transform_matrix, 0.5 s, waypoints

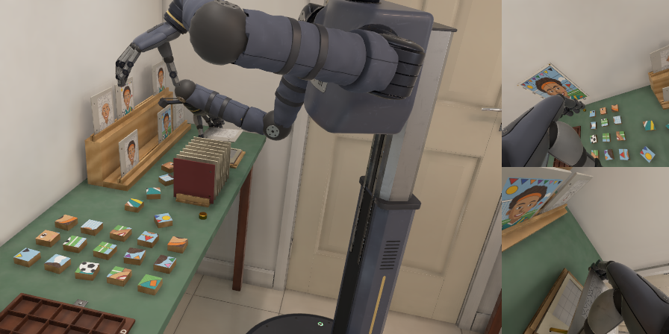R 323 -521 856, -33 10 -94, -36 -93 3, 96, tips 16 -21 118, 21 116 118, 4 110 123, -12 113 119, -28 106 101. L 508 -30 1182, 0 0 -100, -100 0 0, 96, tips 15 12 123, 21 -106 124, 4 -106 125, -13 -107 122, -28 -104 102. Base. Camera 466 1025 1470, -17 -89 -42, -98 15 8
right matrix: 0.875 -0.358 -0.325 0.323 -0.347 -0.933 0.096 -0.521 -0.338 0.029 -0.941 0.856; gripper: 0.096; thumb: 0.016 -0.021 0.118; index: 0.021 0.116 0.118; middle: 0.004 0.110 0.123; ring: -0.012 0.113 0.119; little: -0.028 0.106 0.101
left matrix: 0.000 -1.000 0.000 0.508 -1.000 0.000 0.001 -0.030 -0.001 0.000 -1.000 1.182; gripper: 0.096; thumb: 0.015 0.012 0.123; index: 0.021 -0.106 0.124; middle: 0.004 -0.106 0.125; ring: -0.013 -0.107 0.122; little: -0.028 -0.104 0.102
base: 0.000 0.000 0.000

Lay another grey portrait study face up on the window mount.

right matrix: 0.886 -0.351 -0.303 0.322 -0.343 -0.936 0.081 -0.522 -0.312 0.032 -0.950 0.848; thumb: 0.014 -0.017 0.119; index: 0.021 0.111 0.120; middle: 0.005 0.105 0.124; ring: -0.012 0.107 0.121; little: -0.028 0.107 0.101
left matrix: 0.000 -1.000 0.000 0.508 -1.000 0.000 0.000 -0.030 0.000 0.000 -1.000 1.182
